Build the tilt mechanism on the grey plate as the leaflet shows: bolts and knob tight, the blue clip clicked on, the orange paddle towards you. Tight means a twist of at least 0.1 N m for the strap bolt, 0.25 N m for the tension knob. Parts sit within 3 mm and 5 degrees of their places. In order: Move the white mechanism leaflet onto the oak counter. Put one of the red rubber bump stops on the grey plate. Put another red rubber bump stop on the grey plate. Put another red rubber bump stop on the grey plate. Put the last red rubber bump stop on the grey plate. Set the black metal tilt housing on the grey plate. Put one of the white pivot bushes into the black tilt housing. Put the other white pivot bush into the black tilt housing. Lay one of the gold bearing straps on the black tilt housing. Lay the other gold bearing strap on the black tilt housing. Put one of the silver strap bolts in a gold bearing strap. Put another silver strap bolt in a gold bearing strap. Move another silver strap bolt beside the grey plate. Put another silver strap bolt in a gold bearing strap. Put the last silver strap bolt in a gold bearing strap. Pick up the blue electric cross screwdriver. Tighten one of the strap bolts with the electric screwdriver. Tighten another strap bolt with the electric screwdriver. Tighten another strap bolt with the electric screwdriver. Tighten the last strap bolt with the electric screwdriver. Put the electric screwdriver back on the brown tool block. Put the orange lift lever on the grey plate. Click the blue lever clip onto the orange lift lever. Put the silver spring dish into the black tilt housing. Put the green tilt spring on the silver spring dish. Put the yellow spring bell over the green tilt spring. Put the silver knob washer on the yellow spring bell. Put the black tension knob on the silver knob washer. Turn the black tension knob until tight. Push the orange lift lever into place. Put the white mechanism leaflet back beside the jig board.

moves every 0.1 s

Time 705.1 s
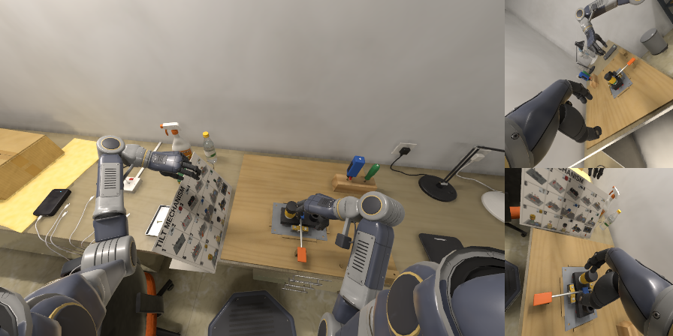C550 R548643314500600500424500565050t515514625i524579625m506580626r490540566l479539560e549634240 L441631349541589522409539514058t515490624i524416626m506416625r490460566l479461559e418617277 E496550

L461509479503506492500e476495487
L465510481503505493500e476492489
L476510487502503496500e483493492
L489508493501502498500e491495496
L497504497
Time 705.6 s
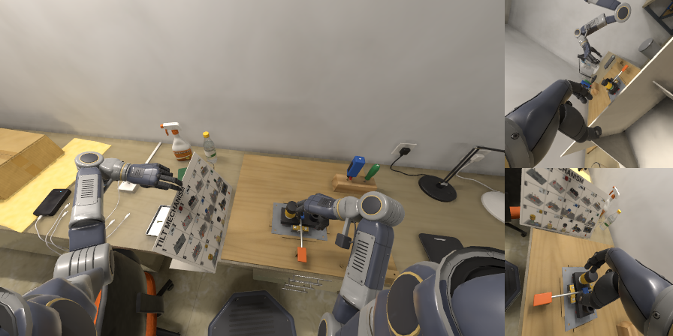C550 R549643314500600500424500565050t515514625i524579625m506580626r490540566l479539560e550634240 L428636342551583522414546522058t515490624i524416626m506416625r490460566l479461559e409614272 E496550

hold
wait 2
L501500499
hold
Lt500501500i500499500
Lt500505501i499494501m500497501r500501505l500501501
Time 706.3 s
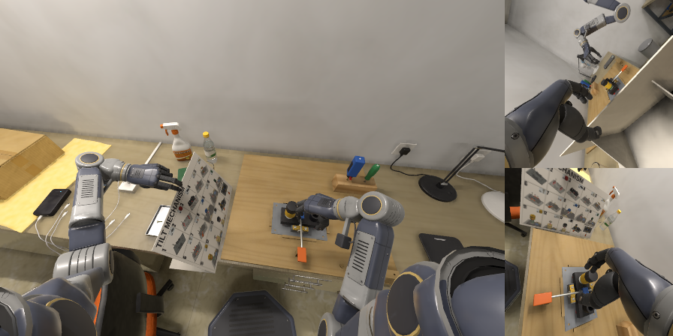C550 R548643314500600500424500565050t515514625i524579625m506580626r490540566l479539560e550634240 L428636342550584522414546522059t515490624i524416626m506416625r490460566l479461559e409614272 E496550

Lt500513501i498486500m499489501r499499524l502503513
Lt500518499i497485499m498482500r497474550l499491538
Lt500517498i498486498m498482499r497444549l495458547
Li499491498m499488499r499443529l491439530
Lr500463506l494450506
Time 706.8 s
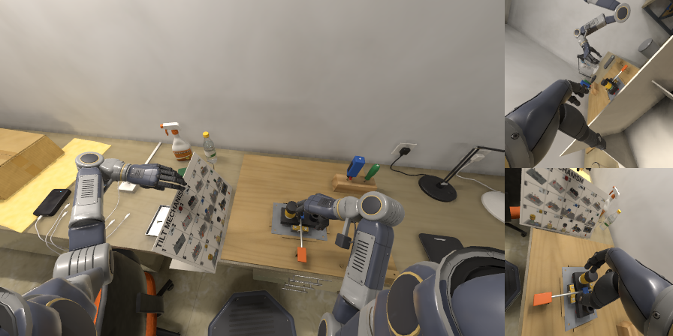C550 R548643314500600500424500565050t515514625i524579625m506580626r490540566l479539560e550634240 L428636342550584522414546522096t515512623i521395624m504395625r488407624l473414610e409614272 E496550

Lr500483498l499475494
Lr500490498l500489495
L501501498t500492501i500513501m500508500r500506499l501509503
L502504497t500488502i500517502m500512500r500511500l500507503e498501497
L503509497t500485501i500514501m500512500r500511500l500507503e497501494
